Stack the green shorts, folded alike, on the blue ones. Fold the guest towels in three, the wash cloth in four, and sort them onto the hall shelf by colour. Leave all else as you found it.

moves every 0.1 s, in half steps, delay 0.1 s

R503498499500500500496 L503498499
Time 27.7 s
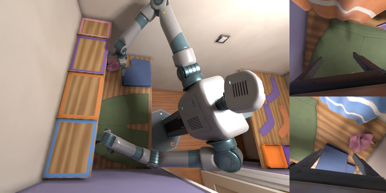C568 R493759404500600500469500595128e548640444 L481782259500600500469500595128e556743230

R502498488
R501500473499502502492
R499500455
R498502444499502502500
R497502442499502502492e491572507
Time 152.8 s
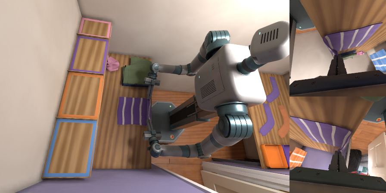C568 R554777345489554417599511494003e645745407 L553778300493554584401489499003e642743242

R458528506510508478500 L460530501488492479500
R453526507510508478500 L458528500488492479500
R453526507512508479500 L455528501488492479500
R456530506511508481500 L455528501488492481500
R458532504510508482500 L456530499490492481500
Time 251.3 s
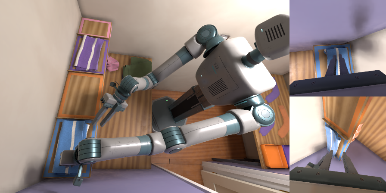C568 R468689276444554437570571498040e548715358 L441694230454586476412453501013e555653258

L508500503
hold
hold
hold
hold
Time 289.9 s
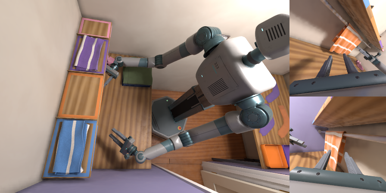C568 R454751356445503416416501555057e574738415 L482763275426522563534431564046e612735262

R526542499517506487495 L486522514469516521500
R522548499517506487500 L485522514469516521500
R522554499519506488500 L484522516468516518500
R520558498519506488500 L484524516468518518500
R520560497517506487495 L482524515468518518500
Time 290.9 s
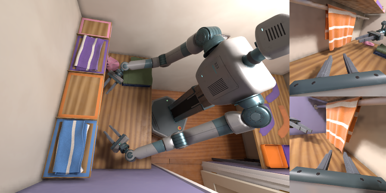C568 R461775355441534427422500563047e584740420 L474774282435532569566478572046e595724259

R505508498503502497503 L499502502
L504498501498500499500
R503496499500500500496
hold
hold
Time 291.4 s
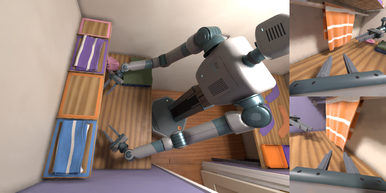C568 R462778355441538429423500564046e584740420 L473775282436534569568484572046e593722259

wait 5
L505498498
hold
hold
hold
hold
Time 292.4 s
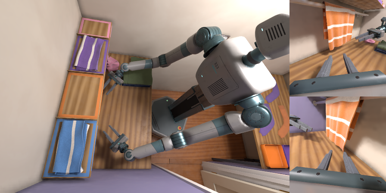C568 R462778355441538429423500564046e584740420 L473775282436534569568484572046e593722259

R503498497 L506496496 B500500499
R503498491502498501500 L507496492500498500500 B501501497
R503498484 L511496487 B501502494
R503498480500496500500 L513498481500496500500 B502502492
R505498474500496500500 L515496476500496500500 B502502490
R504496470500494500500 L518498472500494500500 B503503488
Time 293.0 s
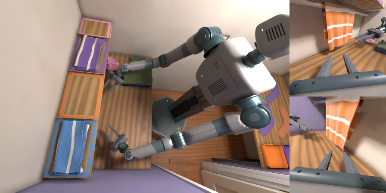C568 R462778355441538429423500564046e585740420 L473775282436534569568484571046e594724259

R504496465500492500500 L521498469500494500500 B503503486
R505496462500492500500 L525498464502492501500 B503503485
R505496457500492500500 L527496461501492503500 B503504483
R506498453500492500500 L528496457499490502500 B504505481
R505498451500490500500 L529496453500490500500 B505505480
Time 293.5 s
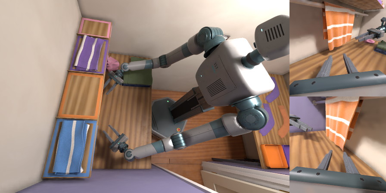C568 R462778355441538429423500564046e585740418 L473775283436534569568484571046e596728257

R506498447500490500500 L530498451500490500500 B505505479
R505498444500490500500 L533500450502490501500 B505505478
R507498443500490500500 L533498450502490501500 B505505478
R505496443499488502500 L535496449500490500500 B505505477
R506496441500488500500 L536496447500488500500 B505506476
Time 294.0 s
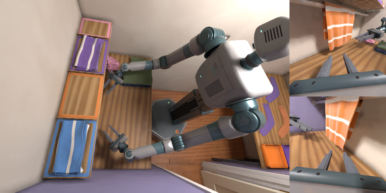C568 R462778355441538429423500564046e585740415 L472775283436534569568483571046e597733255

R506498441500488500500 L536498447499488502500 B505506476
R506496441500488500500 L534498446501488503500 B505506477
R506498441500488500500 L534498446502490501500 B505505477
R507498443500490500500 L533498448500490500500 B505505477
R506498447500490500500 L533498450500490500500 B505505478
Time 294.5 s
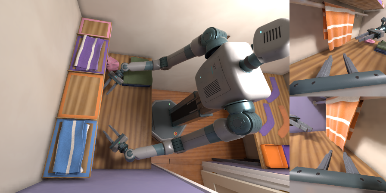C568 R462778355441538429423500564046e585739413 L473775283436534569568483571046e599738252

R505498449500490500500 L532498452500490500500 B505505479
R505496449500490500500 L529496453502490501500 B504505480
R505496451502490501500 L528498457500490500500 B504505481
R505496455502490501500 L527498461500492500500 B504504483
R505498462500492500500 L523498464499492502500 B503504485
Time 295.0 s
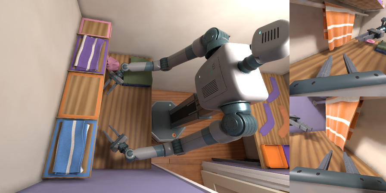C568 R462778355441538429423500564046e586738410 L473775282436534569568483571046e600740248

R503500467500494500500 L520498469 B503503486
R504498470500494500500 L518496472500494500500 B503503488
R503496473 L516496478500496500500 B502502490
R503498480500496500500 L515500482500496500500 B501502492
R503496486 L511498487 B501501494
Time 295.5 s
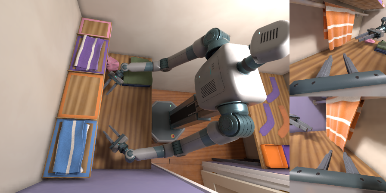C568 R462778354441538429423500564046e586738408 L473775282436534569568484571046e600742246

R503496492 L507496492500498500500 B501501496
L504498495
hold
R503498499
hold
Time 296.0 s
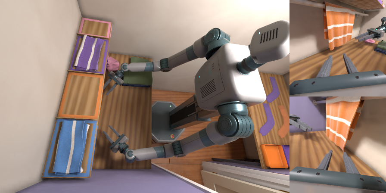C568 R462778354441538429423500564046e586738408 L473775282436534569568484571046e601742245

hold
hold
R500500500 L494502506497502501500
L485508512495504502500
R496502499501500498500 L474516519492508504500
R494506498 L466520524490510503500
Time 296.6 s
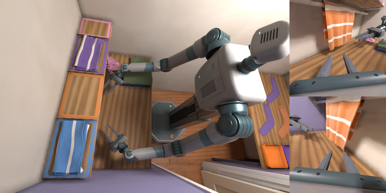C568 R462778354441538429423500564046e586738408 L471776283437535569569485571046e599741246

R491508497503498499500 L461520527490510505500
R491508497503498499500 L459520526490510505500
R488508498 L460518524488512504500
R486508497503500499500 L460516522488512504500
R484508497503500497500 L459514520490510505500
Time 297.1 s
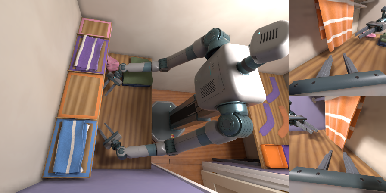C568 R459780353442540429423500563046e582736407 L462781288442538572576493565046e586738248

R484508497 L457514519490508503500
R480510495 L454510518493506502500
R479510495503500499500 L450508516493504502500
R473506493 L453504519
R470502489 L456502523496502501500
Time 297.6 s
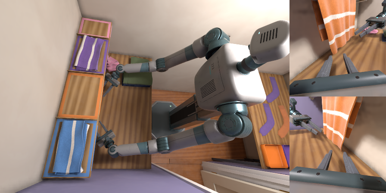C568 R455783352443542429422500563046e576734404 L452784292445541573579499561046e571731252

R466500482 L458498528
R465496473 L461496531
R469494472 L470496530
R477496475 L481498525
R488496485 L491498514
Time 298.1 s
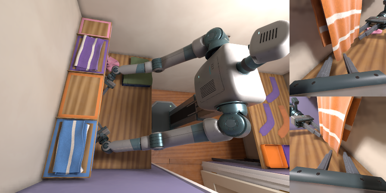C568 R446783347443542430422500563046e567728399 L442785299446542573580500560046e558722257

hold
R503496499
hold
hold
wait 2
R501496503 L504496501
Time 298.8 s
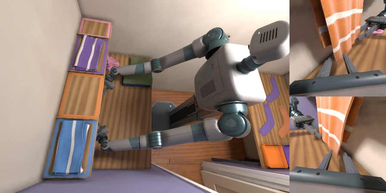C568 R445783346443542430422500563046e565727398 L441785300445542573580500560046e555720258

R501496504 L505494504
hold
hold
hold
R506498496500500500492 L507496505500500500493
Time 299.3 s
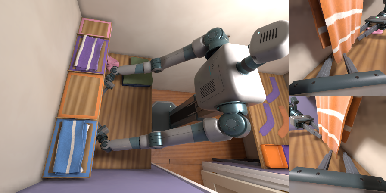C568 R445783346443542430422500563046e564727398 L441785300445542573580500560046e556721258

R509498493500500500485 L510496508500500500485
R510498491 L512498508
R509496493500500500492 L511498506499500502492
R508496494 L509496505
R508496496500500500492 L509496505500500500493
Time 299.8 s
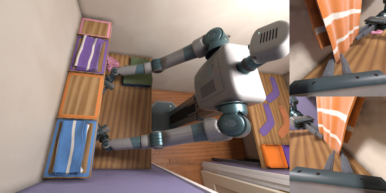C568 R446783345443542430422500563023e565727397 L442785301445542572580500560023e558723259

R508498496 L509498505
R508498496500500500493 L509498505500500500492
R508498494500500500494 L509496505
R508496494 L509496505500500500503
hold
